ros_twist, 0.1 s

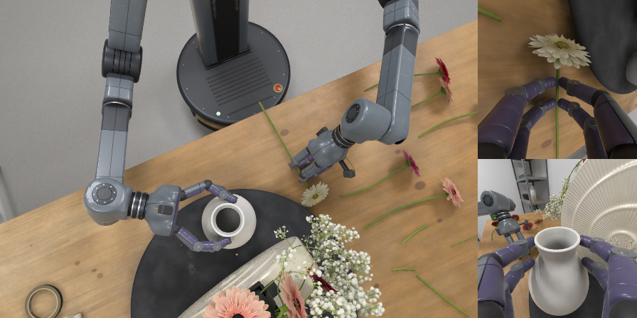R 710 -326 203, 53 81 -24, 84 -55 0, 71, tips 22 -45 176, 22 45 176, -22 55 176, -22 -54 176. L 669 -73 27, 12 -50 -86, -1 -87 50, 0, tips 22 10 176, 22 -9 176, -22 -10 176, -22 10 176. Camera 740 -307 1000, -18 8 -98, 41 91 0

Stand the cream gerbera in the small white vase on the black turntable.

right_twist: {linear: {x: 0.000, y: 0.000, z: 0.000}, angular: {x: 0.00, y: 0.00, z: 0.00}}
right_gripper: {position: 0.067}
right_thumb: {thumb_x: 0.000, thumb_y: 0.015, thumb_z: 0.000}
right_index: {index_x: 0.000, index_y: 0.000, index_z: 0.000}
right_middle: {middle_x: 0.000, middle_y: 0.000, middle_z: 0.000}
right_ring: {ring_x: 0.000, ring_y: 0.000, ring_z: 0.000}
left_twist: {linear: {x: 0.000, y: 0.000, z: 0.000}, angular: {x: 0.00, y: 0.00, z: 0.00}}
left_gripper: {position: 0.000}
left_thumb: {thumb_x: 0.000, thumb_y: 0.000, thumb_z: 0.000}
left_index: {index_x: 0.000, index_y: 0.000, index_z: 0.000}
left_middle: {middle_x: 0.000, middle_y: 0.000, middle_z: 0.000}
left_ring: {ring_x: 0.000, ring_y: 0.000, ring_z: 0.000}
